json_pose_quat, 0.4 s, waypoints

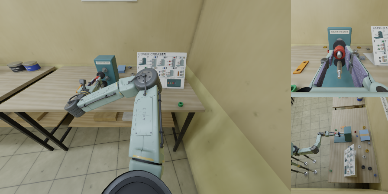R 856 190 170, 98 -20 0, -20 -98 -1, 32. Base. Head -12 40. Camera 239 -17 505, 75 -15 -64, -20 -98 0
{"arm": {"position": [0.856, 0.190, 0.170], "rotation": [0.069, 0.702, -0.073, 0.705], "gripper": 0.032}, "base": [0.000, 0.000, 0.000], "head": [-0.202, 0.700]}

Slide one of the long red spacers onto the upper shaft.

{"arm": {"position": [0.867, 0.188, 0.170], "rotation": [0.069, 0.703, -0.072, 0.704], "gripper": 0.022}}
